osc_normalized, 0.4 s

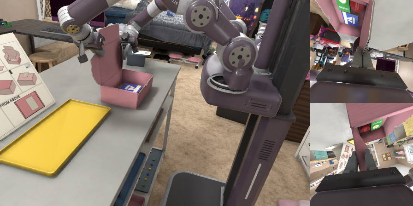R 550 -80 949, -5 87 -50, -99 0 10, 25. L 560 109 1011, -2 -77 -64, 100 3 -7, 7. Base. Camera 127 912 1283, 20 -86 -47, -96 -28 10

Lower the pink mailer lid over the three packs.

[0.000, 0.000, 0.000, -0.010, -0.005, -0.008, 0.68, 0.000, 0.000, 0.000, 0.004, 0.008, -0.003, 0.54, 0.000, 0.000, 0.000]
